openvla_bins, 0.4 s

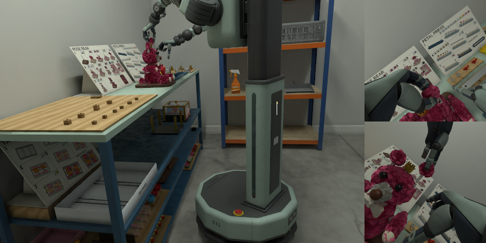R -131 -432 1722, -43 89 14, -89 -44 9, 60, tips 12 -10 103, 13 89 104, 6 36 62, -8 34 55. L -192 -500 1650, 17 83 52, 97 -5 -25, 16, tips 13 -23 105, 20 -52 105, 6 -52 105, -8 -36 47. Base. Camera 1026, -7 -96 -28

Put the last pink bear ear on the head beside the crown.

128 128 128 128 128 128 192 128 128 128 128 128 128 128 128 128 128 128 128 127 131 129 130 130 128 5 128 128 128 128 128 128 128 128 128 128 128 128 128 128 128
